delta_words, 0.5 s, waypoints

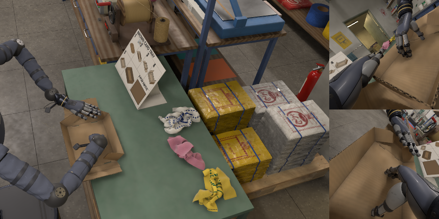R -206 1415 1048, 0 100 3, -30 -3 95, 96, tips 16 -11 122, 21 106 124, 4 107 125, -12 107 122, -28 105 102. L -278 1393 1225, 49 86 -14, -83 51 23, 29, tips 55 -104 75, 27 -141 101, 4 -154 102, -17 -142 101, -39 -120 89. Base. Camera 2270, 8 72 69, 99 -11 0

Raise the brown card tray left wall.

R left 2 down 18 near 3 tipleft 1t502504501i500500500m499504501r500499500l500500500 L right 2 down 14 away 2 tipleft 2 close 1t500499499i500498496m500501501r500497496l499498497 B500500500
